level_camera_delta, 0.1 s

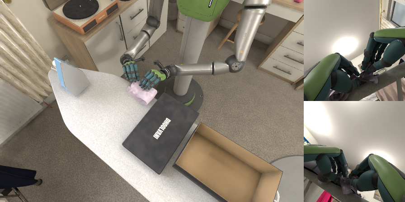R -96 679 482, 29 17 -94, 12 -98 -14, 0, tips 15 39 125, 22 51 126, 4 48 126, -13 47 121, -28 49 110. L -65 686 448, -71 24 -67, 16 97 18, 6, tips 16 -35 124, 21 -55 126, 4 -56 126, -12 -56 122, -28 -55 110. Camera 1588, -2 89 46, 100 2 0

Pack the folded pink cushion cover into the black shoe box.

R500500500t501517494i498489496m501495497r500500500l500501500 L501503500500500500494t499495500i500507499m500506500r500505500l500506500
